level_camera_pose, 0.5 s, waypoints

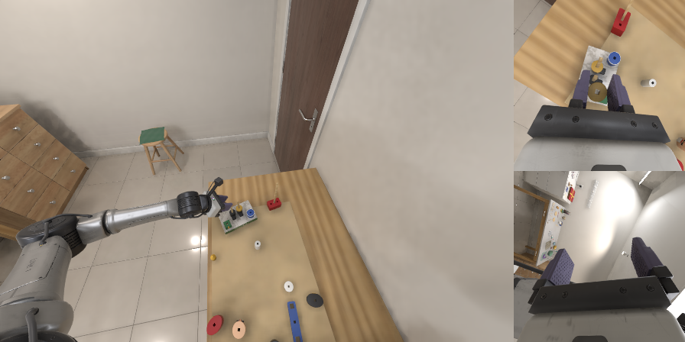R 83 -155 -465, -81 20 -56, 15 -84 -52, 94. L -132 653 352, 58 71 41, 57 0 -82, 31. Base. Head 25 51. Camera 833, 0 78 63, 100 0 0
R521461134419520444515416448094 L467663338558571541557500418031 B500500500 E500500

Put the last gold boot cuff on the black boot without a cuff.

L471664342557570542560500420026
